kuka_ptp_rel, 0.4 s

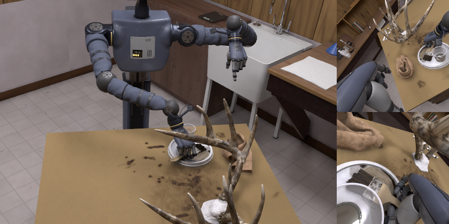R joints 75 -3 -90 58 54 -52 41, 635 139 937, 0 0 -100, 87 49 0, 17, tips 17 24 106, 17 69 108, 6 44 74, -10 40 66, -21 40 60. L joints 12 86 24 128 86 -91 36, 402 375 1216, 0 0 -100, -100 0 0, 72, tips 15 12 123, 15 -105 124, 6 -44 74, -10 -40 66, -22 -39 61. Torso joints 759. Camera 1939 -231 2068, -81 17 -56, 17 98 6

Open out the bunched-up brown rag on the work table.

R: PTP_REL {A1 5.44, A2 8.85, A3 3.78, A4 15.15, A5 4.93, A6 -6.32, A7 -3.13}
R: GRIP(17.5)
L: PTP_REL {A1 -5.45, A2 -8.13, A3 -6.70, A4 -2.54, A5 -10.40, A6 7.67, A7 -8.98}
L: GRIP(43.1)
L: SET_thumb({thumb_x 0.2, thumb_y -14.5, thumb_z 0.8})
L: SET_index({index_x 0.1, index_y 18.0, index_z 0.7})
